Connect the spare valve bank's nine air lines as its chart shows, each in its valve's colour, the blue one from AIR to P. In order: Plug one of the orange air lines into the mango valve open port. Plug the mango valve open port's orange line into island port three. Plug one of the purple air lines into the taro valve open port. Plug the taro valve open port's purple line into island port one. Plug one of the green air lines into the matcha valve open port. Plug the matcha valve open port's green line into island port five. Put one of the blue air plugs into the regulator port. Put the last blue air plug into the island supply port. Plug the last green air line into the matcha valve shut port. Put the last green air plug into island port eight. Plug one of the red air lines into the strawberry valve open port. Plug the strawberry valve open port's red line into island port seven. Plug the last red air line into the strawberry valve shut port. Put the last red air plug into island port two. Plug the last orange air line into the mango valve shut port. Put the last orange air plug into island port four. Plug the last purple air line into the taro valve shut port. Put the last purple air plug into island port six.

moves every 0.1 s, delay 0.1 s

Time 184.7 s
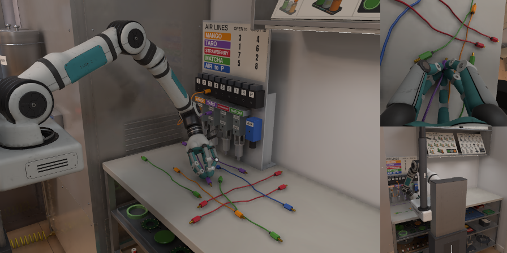C519 R519642531525576440403520485010t500486646i516495648m505506647r490513647l488496647e455520518

Ri489503496
Rt500506500i494502498m498497497r505494499l509503496
Ri494503497r506492498l512504495
Rr507492497l512504495
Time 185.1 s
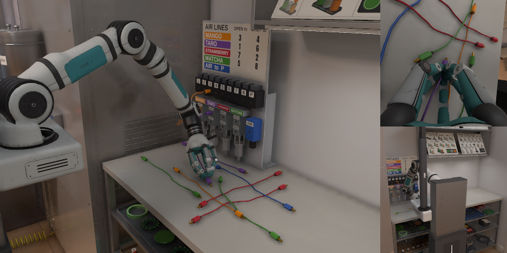C519 R519642531525576440403520485007t500488647i510496647m503507646r491512647l489496647e455520518

Rt500504499i494502497r506492496l511504495
Rm499496498r507489494l507503496
Rr506490495l505502496
Rr504493496l505502497
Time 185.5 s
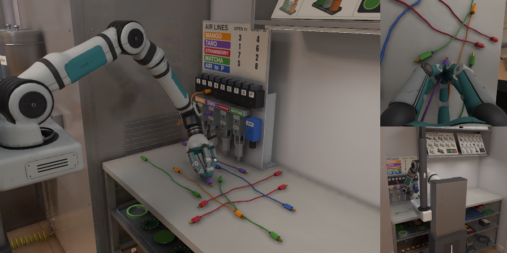C519 R519642531525576440403520485005t500488648i510497647m504507646r494510648l491496647e455520518

hold
hold
hold
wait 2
R500500498
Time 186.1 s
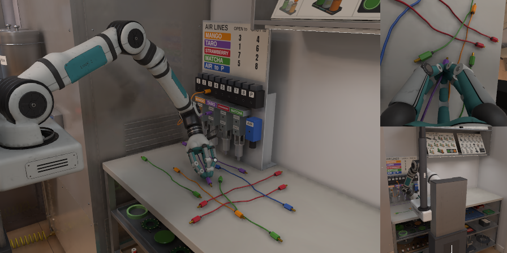C519 R519642531525576440403520485005t500488648i510497647m504507646r493509648l491496647e455520518

hold
hold
hold
hold
R497490502499497499500
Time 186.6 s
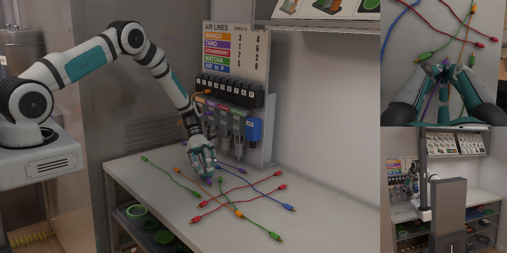C519 R519642531525576440403520485005t500488648i510497647m504507646r493509648l491496647e455520518

R494480505499492497500
R491470509499487495500
R488466511498484494500
R487467513498483493500
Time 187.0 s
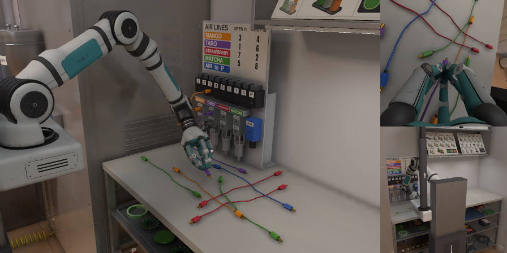C519 R517633535537573443408525471005t500488648i510497647m504507646r493510648l491496647e450513518

R487470513498483493500
R487472514498482494500
R487474514498482495500
R486474514499482495500
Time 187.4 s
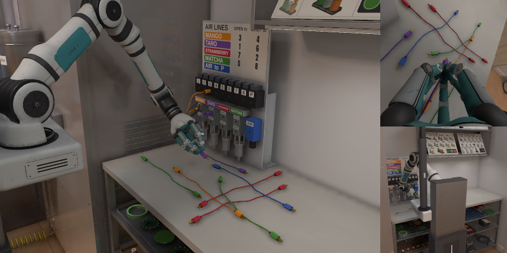C519 R512620541558567454422532446005t500488648i510497647m504507646r493510648l491496647e439501517

R486473514500482494500
R486472514500482494500
R486473513500482495500
R486472514501482495500
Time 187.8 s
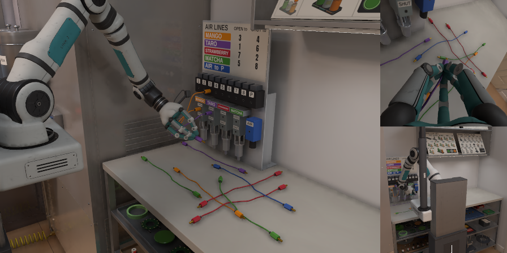C519 R506608549574561472442537427005t500488648i510497647m504507646r493510648l491496647e429491512

R486471515502482495500
R485471515503482495500r505494496
R485470515503482495500
R485469516503482495500
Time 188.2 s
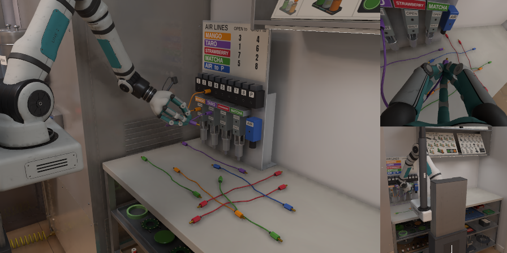C519 R500596557583555496467543416005t500488648i510497648m504507646r493510648l491496648e421482504

R485469516503482495500
R485469517503482495500
R485469518503482495500r507490493
R487472521503482495500r507489493
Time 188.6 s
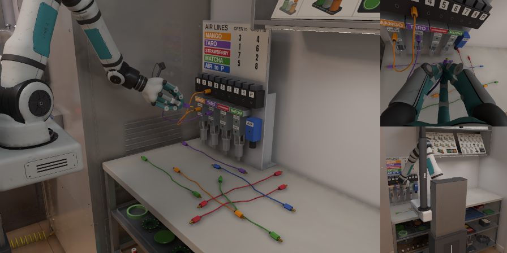C519 R492580567584548525498549413005t500488648i510497647m504507646r493510648l491497647e412473491

R490477526503482495500
R494487534501482495500
R499496541499482496500
R504505547498482496500
